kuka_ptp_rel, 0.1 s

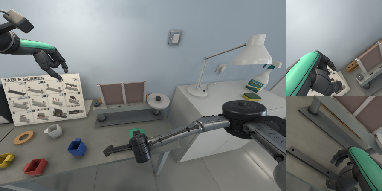R joints 80 32 -105 125 26 -84 100, 390 -9 47, 0 0 -100, 100 5 0, 40, tips 15 19 124, 24 75 126, 6 74 125, -10 40 66, -21 39 60. L joints 73 61 -33 114 67 -86 36, 533 247 383, 16 -10 -98, -98 10 -17, 17, tips 15 -24 125, 15 -69 126, 6 -44 75, -10 -40 66, -21 -39 60. Torso joints 226. Base. Head -8 30. Camera 154 -12 548, 78 -12 -62, -14 -99 2

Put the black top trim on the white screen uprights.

R: PTP_REL {A1 -0.14, A2 -0.04, A3 -0.09, A4 -0.17, A5 -0.18, A6 0.12, A7 0.02}
R: GRIP(33.6)
R: SET_thumb({thumb_x 0.0, thumb_y 5.7, thumb_z -0.2})
R: SET_index({index_x 0.0, index_y -5.1, index_z 0.0})
R: SET_middle({middle_x 0.0, middle_y -3.9, middle_z 0.0})
L: GRIP(16.6)
